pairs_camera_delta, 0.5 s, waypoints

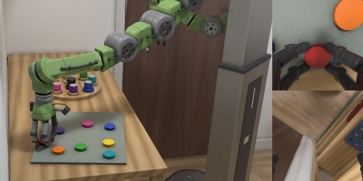R 85 -223 2257, -5 92 39, -60 28 -75, 126, tips 18 -74 147, 18 74 147, -18 74 147, -18 -74 147. L -316 169 1569, -6 92 39, -23 37 -90, 22, tips 19 19 147, 18 -20 147, -18 -20 147, -18 19 147. Base. Camera 802, 5 -92 -39

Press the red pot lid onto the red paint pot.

R: position x=-1 y=+0 z=-1 | L: position x=+0 y=+3 z=+2 rotation rx=+0.1 ry=+0.2 rz=-0.5 grip=-21 thumb thumb_x=-1 thumb_y=-23 thumb_z=-12 index index_x=+0 index_y=+32 index_z=-17 middle middle_x=+0 middle_y=+32 middle_z=-17 ring ring_x=+0 ring_y=-32 ring_z=-17 | base forward=+0 left=+0 turn_left=+0.0
